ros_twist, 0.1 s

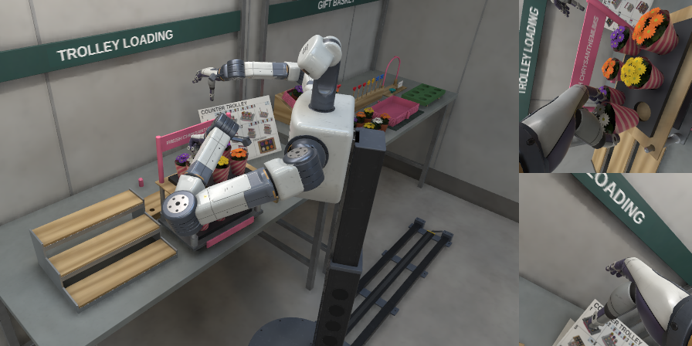R 579 -481 425, 37 -21 -91, 78 -45 42, 96, tips 15 -12 123, 21 106 124, 4 106 125, -13 107 122, -28 104 102. L 445 6 352, 38 20 -90, -47 88 0, 63, tips 16 -7 125, 24 -84 126, 7 -85 126, -10 -43 56, -22 -42 51. Base. Camera 18 1227 1132, 14 -83 -53, -98 -20 6

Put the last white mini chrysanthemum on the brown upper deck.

right_twist: {linear: {x: 0.000, y: 0.000, z: 0.000}, angular: {x: 0.00, y: 0.00, z: 0.00}}
right_gripper: {position: 0.096}
right_thumb: {thumb_x: 0.000, thumb_y: 0.000, thumb_z: 0.000}
right_index: {index_x: 0.000, index_y: 0.000, index_z: 0.000}
right_middle: {middle_x: 0.000, middle_y: 0.000, middle_z: 0.000}
right_ring: {ring_x: 0.000, ring_y: 0.000, ring_z: 0.000}
right_little: {little_x: 0.000, little_y: 0.000, little_z: 0.000}
left_twist: {linear: {x: -0.016, y: -0.025, z: -0.076}, angular: {x: 0.00, y: 0.00, z: 0.00}}
left_gripper: {position: 0.048}
left_thumb: {thumb_x: 0.000, thumb_y: 0.000, thumb_z: 0.000}
left_index: {index_x: 0.000, index_y: 0.000, index_z: 0.000}
left_middle: {middle_x: 0.000, middle_y: 0.000, middle_z: 0.000}
left_ring: {ring_x: 0.000, ring_y: 0.000, ring_z: 0.000}
left_little: {little_x: 0.000, little_y: 0.000, little_z: 0.000}
cmd_vel: {linear: {x: 0.000, y: 0.000}, angular: {z: 0.00}}
